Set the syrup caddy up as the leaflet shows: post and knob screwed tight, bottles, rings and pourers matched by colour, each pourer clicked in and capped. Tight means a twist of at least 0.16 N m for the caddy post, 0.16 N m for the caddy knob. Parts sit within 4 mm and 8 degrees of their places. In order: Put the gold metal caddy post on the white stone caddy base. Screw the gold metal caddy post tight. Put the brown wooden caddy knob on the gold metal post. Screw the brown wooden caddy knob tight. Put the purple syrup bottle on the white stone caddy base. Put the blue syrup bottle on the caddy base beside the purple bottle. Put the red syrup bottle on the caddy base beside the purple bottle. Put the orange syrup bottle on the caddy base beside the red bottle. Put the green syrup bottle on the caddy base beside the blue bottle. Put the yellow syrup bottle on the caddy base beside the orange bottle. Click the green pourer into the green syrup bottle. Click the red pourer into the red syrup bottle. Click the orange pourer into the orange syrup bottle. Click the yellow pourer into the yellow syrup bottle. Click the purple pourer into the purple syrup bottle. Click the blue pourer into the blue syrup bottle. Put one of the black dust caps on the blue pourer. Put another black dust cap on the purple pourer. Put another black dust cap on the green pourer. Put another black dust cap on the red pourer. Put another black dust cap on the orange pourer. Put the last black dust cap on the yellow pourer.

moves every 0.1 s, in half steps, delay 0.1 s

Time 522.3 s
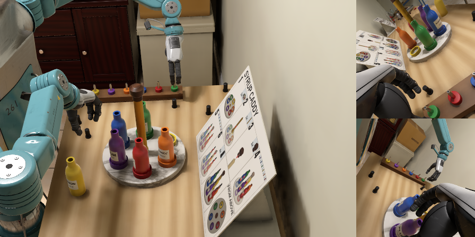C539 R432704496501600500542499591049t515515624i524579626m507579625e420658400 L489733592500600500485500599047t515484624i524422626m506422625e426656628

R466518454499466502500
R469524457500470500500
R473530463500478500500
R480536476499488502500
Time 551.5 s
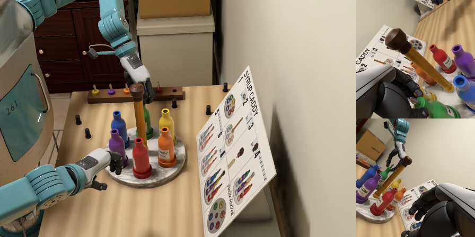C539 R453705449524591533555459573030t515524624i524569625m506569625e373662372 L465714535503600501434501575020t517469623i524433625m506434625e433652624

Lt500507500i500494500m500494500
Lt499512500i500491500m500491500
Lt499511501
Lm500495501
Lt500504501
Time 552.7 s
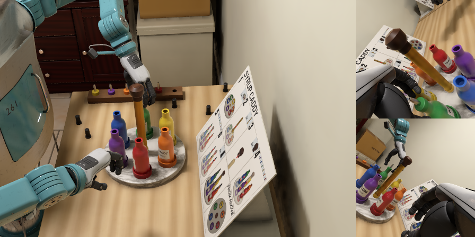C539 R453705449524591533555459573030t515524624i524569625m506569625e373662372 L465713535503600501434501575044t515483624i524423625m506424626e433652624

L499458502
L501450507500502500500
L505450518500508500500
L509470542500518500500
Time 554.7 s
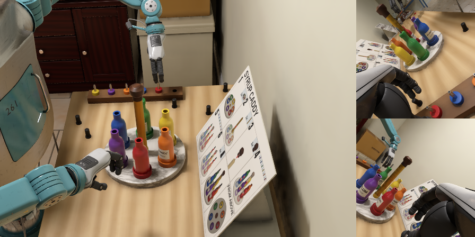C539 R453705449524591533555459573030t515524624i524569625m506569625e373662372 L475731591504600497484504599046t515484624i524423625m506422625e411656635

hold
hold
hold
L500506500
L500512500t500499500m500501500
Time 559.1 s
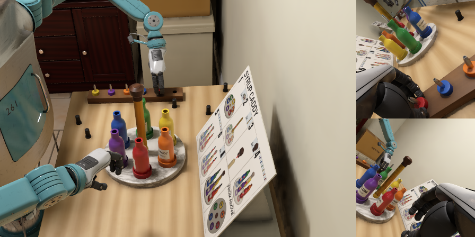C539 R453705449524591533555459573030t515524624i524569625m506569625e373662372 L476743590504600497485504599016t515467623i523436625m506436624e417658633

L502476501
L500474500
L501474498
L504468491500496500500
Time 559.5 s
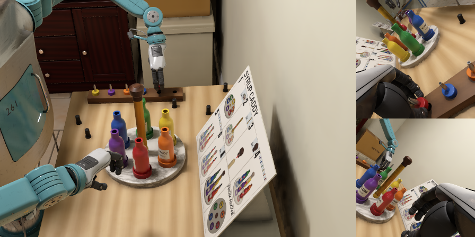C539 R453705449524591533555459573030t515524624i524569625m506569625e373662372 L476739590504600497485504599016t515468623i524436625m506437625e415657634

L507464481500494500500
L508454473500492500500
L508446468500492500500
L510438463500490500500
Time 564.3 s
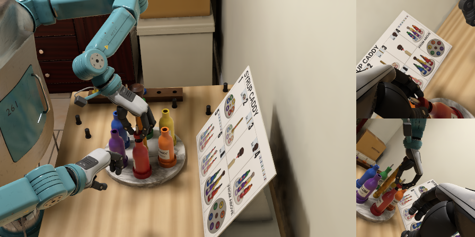C539 R453705449524591533555459573030t515524624i524569625m506569625e373662372 L466710494502600503404501526016t517468623i524436625m507437624e463647568

L500508500
L500508500
L500508500
L502510501e499498497
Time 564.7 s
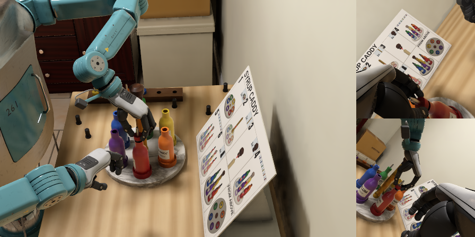C539 R453705449524591533555459573030t515524624i524569625m506569625e373662372 L466712494502600503404501526016t517468623i524436625m507437624e463648568

L500510500
L500508500
L500508500
L500510500t500485495
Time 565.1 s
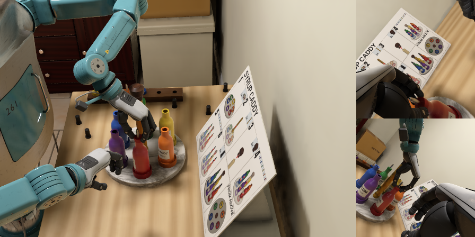C539 R453705449524591533555459573030t515524624i524569625m506569625e373662372 L466714494502600503404501526016t517468623i524436625m507437624e463648567

L500510500
L499512502
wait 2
L499508502
L500504500
L500500500
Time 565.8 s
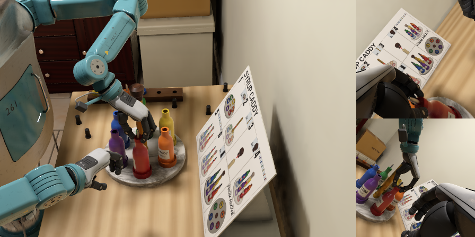C539 R453705449524591533555459573030t515524624i524569625m506569625e373662372 L466714494503600503403502526016t516467623i524436625m506437624e463648567

L500496500
L500494500
L500492500
hold
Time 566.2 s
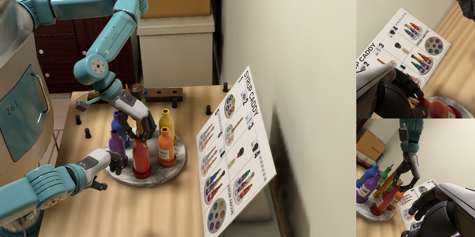C539 R453705449524591533555459573030t515524624i524569625m506569625e373662372 L466713494502600503404501526016t516467623i524436625m507437624e463648567

hold
hold
L500502500
L500506500t501489497i499506498m500505498
Lt500496499i500502499m500502499
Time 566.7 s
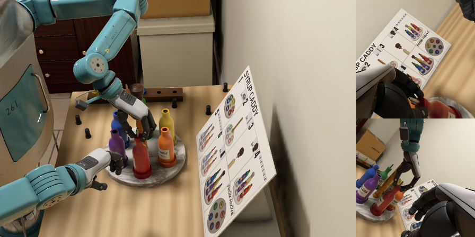C539 R453705449524591533555459573030t515524624i524569625m506569625e373662372 L466713494502600503404501526016t516467623i524436625m507437624e463648567

Lt500501500i500499500m500499500
L500500500t500501500i500499500m500499500
Lt500502500i500498500m500498500
Lt500502500i500498500m500498500
Lt500506500i500494500m500494500
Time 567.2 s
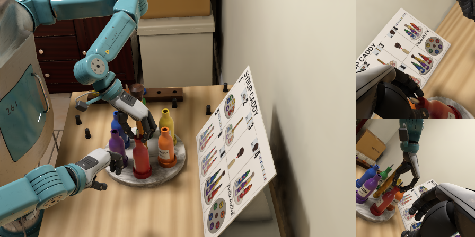C539 R453705449524591533555459573030t515524624i524569625m506569625e373662372 L466714494502600503404501526021t516470624i524433625m507435625e463648567

Lt500511500i499490500m500490500
Lt499510501
Lt499507501
Li500499500
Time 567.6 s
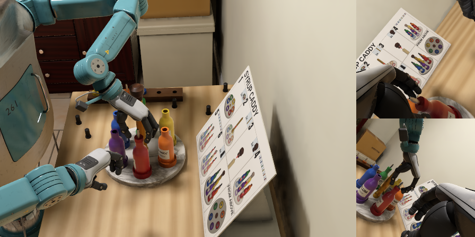C539 R453705449524591533555459573030t515524624i524569625m506569625e373662372 L466714494502600503404501526040t515480624i524424625m507425625e463648567

Lt500502500m500499501
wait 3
L500492500
L500484500
L500470500
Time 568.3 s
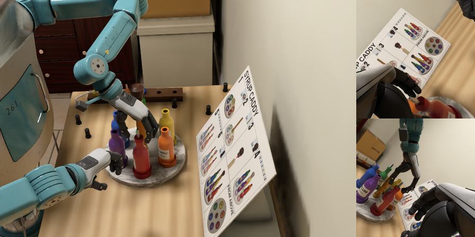C539 R453705449524591533555459573030t515524624i524569625m506569625e373662372 L466713494502600503404501526044t515483624i524424625m507424626e463648567

L502458501
L502448501
L506444501500502500500e494462508
L527444504500508500500
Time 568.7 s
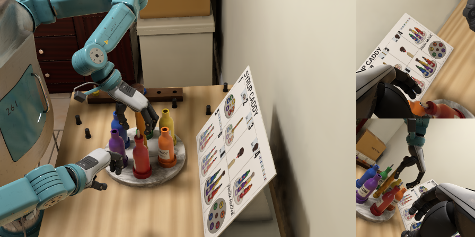C539 R453705449524591533555459573030t515524624i524569625m506569625e373662372 L466705494502600503404501526044t515483624i524424625m507424626e462644569

L551446508501512498500
L570452515499518497500
L580456522498524499500
L575464537498530499500
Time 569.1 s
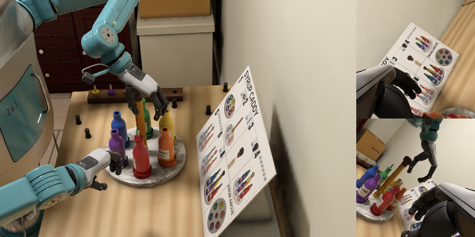C539 R453705449524591533555459573030t515524624i524569625m506569625e373662372 L475694495503600503406502535044t515483624i524424625m507424626e460638576

L560478556499532497500e477502584
L535492578499534497500
L514502593498536499500
L503506598500538500500
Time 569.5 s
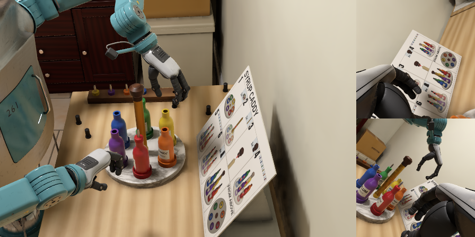C539 R453706449524591533556459572030t515524624i524569625m506569625e373663372 L488689507505600501417503555044t515483624i524424625m507424626e456639593

L500508599500536500500e438518595
L497510598500536500500
L491516600502536501500
L480526596502534501500
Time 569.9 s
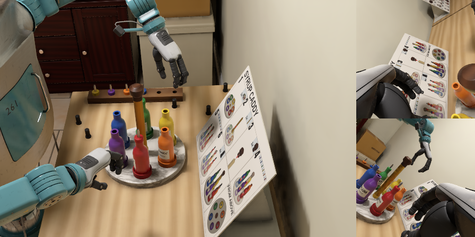C539 R453705449524591533555459573030t515524624i524569625m506569625e373661372 L489690528505600499434504575044t515483624i524424625m507424626e443643614

L469532591500530500500
L454536585500526500500
L444540578502522501500
L440546573502520501500
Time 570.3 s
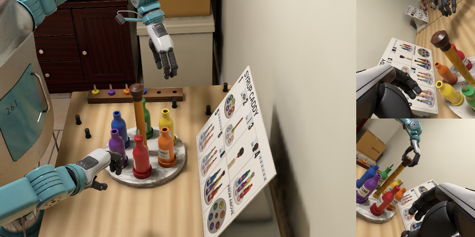C539 R453705449524591533555459573030t515524624i524569625m506569625e373662372 L482696548505600498452504588044t515483624i524424625m507424626e427650628

L437548570502518501500t500501500i500499500m500499500
L435548569502518501500
L435550569502518501500
L437550570499518502500e416512519
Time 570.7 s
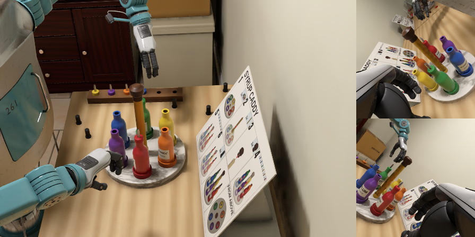C539 R453705449524591533555459573030t515524624i524569625m506569625e373662372 L469706563505600498465504594045t515483624i524423625m507423626e409653636

L437550570499518502500
L439548569502518501500
Re499498502 L444546564502518501500e437506504
L455550554502514501500
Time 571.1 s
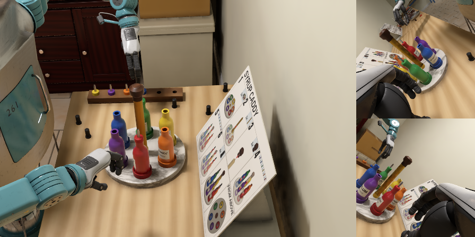C539 R453705449524591533555459573030t515524624i524569625m506569625e373662372 L454718580505600497479503598046t515483624i524423625m507423626e389655639

L467554542500510500500
L482554529
L495546520
L499534511
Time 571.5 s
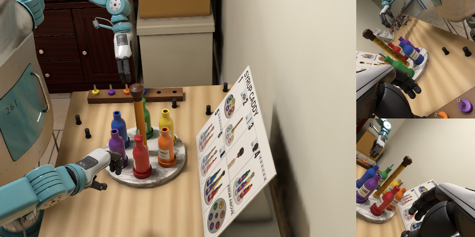C539 R453705449524591533555459573030t515524624i524569625m506569625e373662373 L449728587505600497484504599046t515483624i524423625m507423626e385656639

L500520504
L501508503
hold
hold
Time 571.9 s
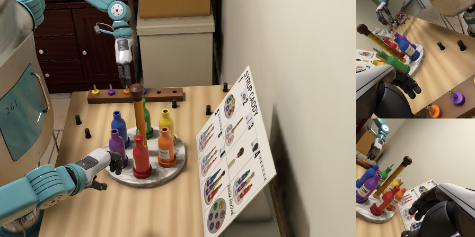C539 R453705449524591533555459573030t515524624i524569625m506569625e373662373 L449733589504600497484504599046t515483624i524423625m507423626e387656639

L498506499
L499512497t500499500m500501500
L499520497i500501500
L501524498
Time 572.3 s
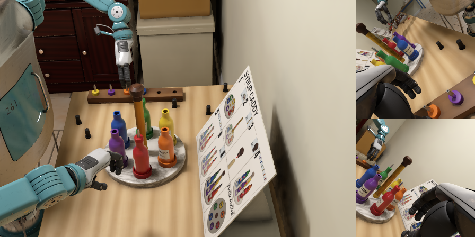C539 R453705449524591533555459573030t515524624i524569625m506569625e373662373 L448734589504600497485504599045t515483624i524423625m507423626e388656639

L498528499t500495500i500502500m500503499
L499530502t500498500i500502500m500502500
L497528501502502501500t500496500i500502500m500503500
L497522501t499500500m500501500
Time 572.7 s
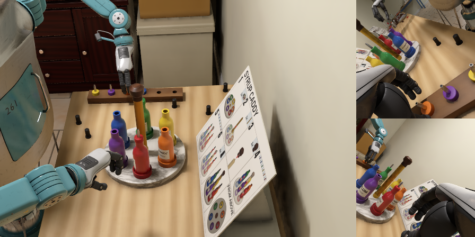C539 R453705449524591533555459573030t515524624i524569625m506569625e373662373 L448741589504600497485503599040t515480624i524425625m507426625e392656639

L499518502500500500500t500501500
L499514502t500501500
hold
hold
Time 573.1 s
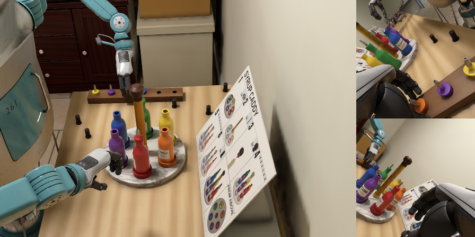C539 R453705449524591533555459573030t515524624i524569625m506569625e373662373 L448744589504600497485503599039t515480624i524426625m507426625e393656639

hold
Lt500499500i500501500
Lt501494499i500503499m500503499
Lt500498500i500502500m500502500
Lt500496500i500502500
Lt500491498i500505499m500504499
Lt500499500i500501500m500501500
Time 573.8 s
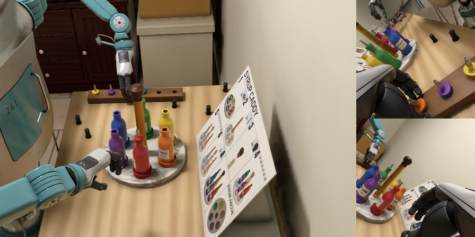C539 R453705449524591533555459573030t515524624i524569625m506569625e373662373 L448744589504600497485503599034t515477624i524428625m507428625e393656639

Lt500496500i500502500m500503500
Lt500502501i500499501m500500501
Lt500498501i500504501m500504501
Lt500497500i500504500m500504500
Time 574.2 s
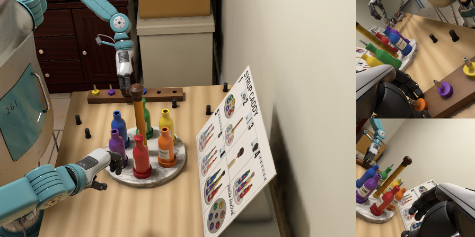C539 R453705449524591533555459573030t515524624i524569625m506569625e373662373 L448744589504600497485503599027t515473624i524430625m507431625e393656639

Lt500496500i500506500m500505500
Lt500496500i500506500m500506500
Lt500496500i500505500
Lt500501500i500506500m500500499
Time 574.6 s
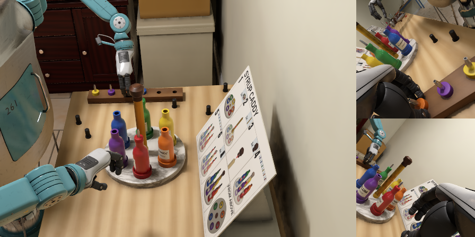C539 R453705449524591533555459573030t515524624i524569625m506569625e373662373 L448744589504600497485503599019t515470625i524437626m507436626e393656639

Lt500494498i499503499m500503498
Lt501486496i499505498m499506497
Lt502482494i499506497m499508497
Lt501487496i499505498m500506498
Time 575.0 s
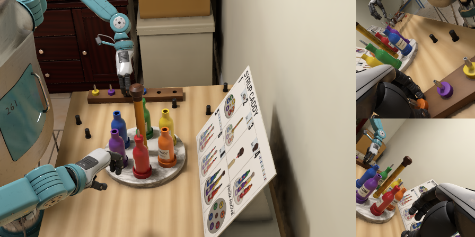C539 R453705449524591533555459573030t515524624i524569625m506569625e373662373 L448744589504600497485503599017t515469624i524438626m506437625e393656639

Li499506498
Lt501488497i499507498m500507498
hold
Lt501486496
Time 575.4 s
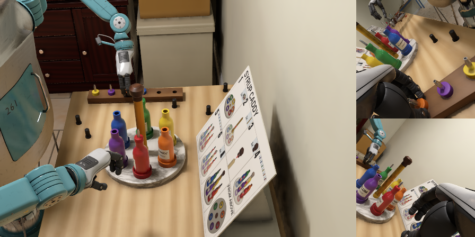C539 R453705449524591533555459573030t515524624i524569625m506569625e373662373 L448744589504600497485503599017t515469624i524438625m507437625e393656639

L500496500
L501490503
L499484502t501485495m500507497
L500478500i498507498
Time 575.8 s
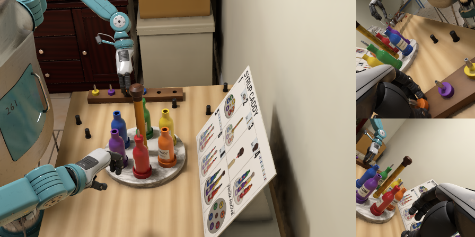C539 R453705449524591533555459573030t515524624i524569625m506569625e373662373 L448742589504600497485503599016t515469624i524438625m506437625e392656639

L500474500t501484495m499508497e482504501
L502472496m499508497
L509468491500502500500i499508497
L514462484500504500500t501484495i499509497
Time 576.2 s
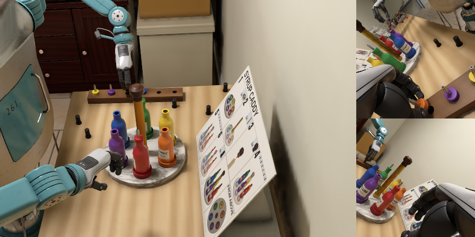C539 R453705449524591533555459573030t515524624i524569625m506569625e373663372 L448737589504600497485503599016t515469624i523438625m506437625e389657639

L519456478500504500500t501483495m500509497
L524448472500506500500
L529440465500508500500
L534434460500508500500
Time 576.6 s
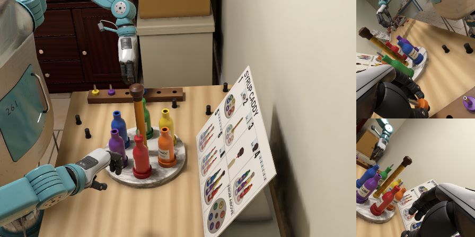C539 R453705449524591533555459573030t515524624i524569625m506569625e373662372 L453727584504600498489503599016t515469624i524438625m506437625e391656639

L539434454499510502500
L541438449499514502500
L547448442500516500500
L551458438500518500500
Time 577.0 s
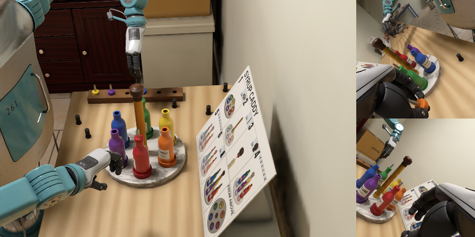C539 R453705449524591533556459573030t515524624i524569625m506569625e373662372 L461713574503600497498503600016t515469624i524438625m506437626e402655638

L555468433498520499500
L559474430498520499500
L558480432500520500500e595480451
L557482434501522498500
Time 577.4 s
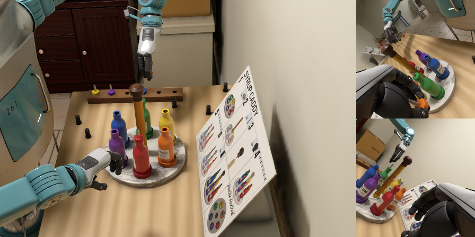C539 R453705449524591533556459573030t515524624i524569625m506569625e373662372 L473706559503600496512503599016t515469624i524439625m506437626e422653631

L557480434501522498500
L555482429498520499500
L549484423498520499500
L537488420500520500500
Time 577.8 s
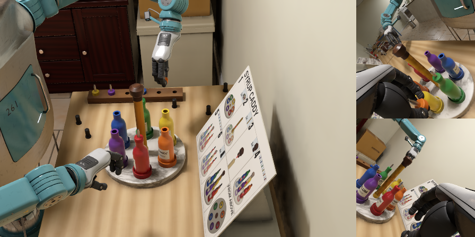C539 R453705449524591533556459573030t515524624i524569625m506569625e373663372 L486702542502600496530504595016t515469624i524439625m506437626e444649614

L521490417501518498500
L505494417501516498500e543492436
L494500418498516499500
L489504418498514499500
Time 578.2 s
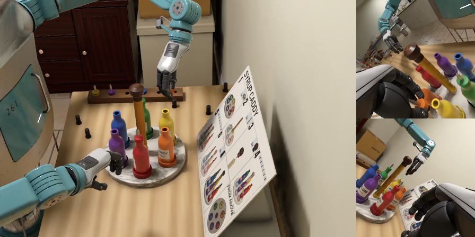C539 R453705449524591533555459573030t515524624i524569625m506569625e373663372 L488701527502600496540503591016t515469624i524439625m506437626e452648603

L488506422500514500500e527498442
L488504426500512500500
L488506435500510500500
L491510447498508499500
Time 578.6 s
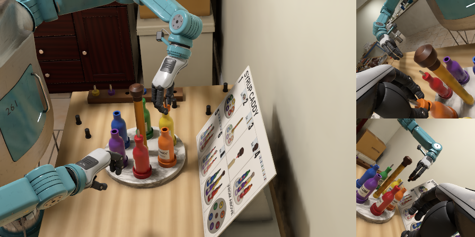C539 R453705449524591533555459573030t515524624i524569625m506569625e373662373 L485702511501600496549503587016t515469624i524439625m506437626e458648590

L495518469499506497500
L499526488
L498522499
L497516501
